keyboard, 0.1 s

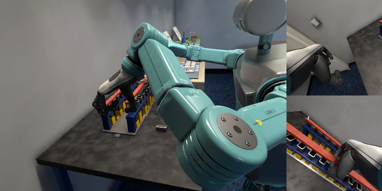R -31 337 933, 2 99 -11, -95 5 30, 9, tips 17 30 107, 18 62 108, 6 45 62. L -96 250 459, -1 100 0, 100 1 6, 28, tips 16 -17 107, 17 -76 108, 6 -44 74. Base. Camera 502, -3 39 92, 100 8 0

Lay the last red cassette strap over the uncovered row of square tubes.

R> f2 w1 x9
